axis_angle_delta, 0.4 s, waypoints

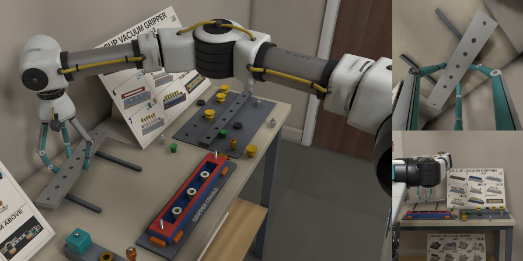R 781 -97 39, 0 0 -100, 96 27 0, 57, tips 0 -38 203, 27 20 203, -27 19 203. Base. Camera 149 383 659, 39 -71 -59, -88 -47 -2

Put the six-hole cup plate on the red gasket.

position: -16.1 -1.5 4.2; rotation: 0.01 -0.01 -1.00 8.4; gripper: 4.2; thumb: 0.0 1.7 -0.3; index: -0.2 -1.1 -0.1; middle: 0.3 -1.2 -0.1
base: 0.0 0.0 0.0
